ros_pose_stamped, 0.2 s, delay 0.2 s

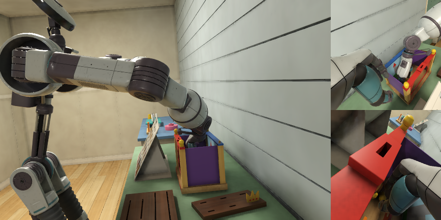R 643 50 831, 1 -4 -100, -7 100 -4, 21, tips 21 29 154, 23 87 155, 8 54 93. L 584 215 1102, -13 -26 -96, -89 45 0, 38, tips 21 -29 153, 30 -87 154, 6 -87 155. Base. Camera 474 -1225 1252, 4 99 -11, 100 -5 -9
right_pose: {position: {x: 0.6431, y: 0.0503, z: 0.8310}, orientation: {x: -0.035, y: 0.999, z: -0.022, w: 0.002}}
right_gripper: {position: 0.0205}
right_thumb: {thumb_x: 0.0215, thumb_y: 0.0294, thumb_z: 0.1536}
right_index: {index_x: 0.0227, index_y: 0.0866, index_z: 0.1553}
right_middle: {middle_x: 0.0083, middle_y: 0.0540, middle_z: 0.0926}
left_pose: {position: {x: 0.5839, y: 0.2147, z: 1.1020}, orientation: {x: 0.518, y: -0.843, z: 0.078, w: 0.126}}
left_gripper: {position: 0.0378}
left_thumb: {thumb_x: 0.0213, thumb_y: -0.0287, thumb_z: 0.1531}
left_index: {index_x: 0.0302, index_y: -0.0870, index_z: 0.1542}
left_middle: {middle_x: 0.0056, middle_y: -0.0869, middle_z: 0.1545}
base: {forward: 0.0000, left: 0.0000, turn_left: 0.000}

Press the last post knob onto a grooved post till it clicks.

right_pose: {position: {x: 0.6423, y: 0.0503, z: 0.8223}, orientation: {x: -0.036, y: 0.999, z: -0.022, w: 0.002}}
right_gripper: {position: 0.0206}
right_thumb: {thumb_x: 0.0215, thumb_y: 0.0291, thumb_z: 0.1538}
right_index: {index_x: 0.0225, index_y: 0.0860, index_z: 0.1549}
right_middle: {middle_x: 0.0083, middle_y: 0.0541, middle_z: 0.0928}
left_pose: {position: {x: 0.5840, y: 0.2147, z: 1.1021}, orientation: {x: 0.518, y: -0.843, z: 0.079, w: 0.126}}
left_thumb: {thumb_x: 0.0214, thumb_y: -0.0288, thumb_z: 0.1531}
left_index: {index_x: 0.0301, index_y: -0.0872, index_z: 0.1541}
left_middle: {middle_x: 0.0056, middle_y: -0.0866, middle_z: 0.1545}
base: {forward: 0.0001, left: 0.0000, turn_left: 0.000}
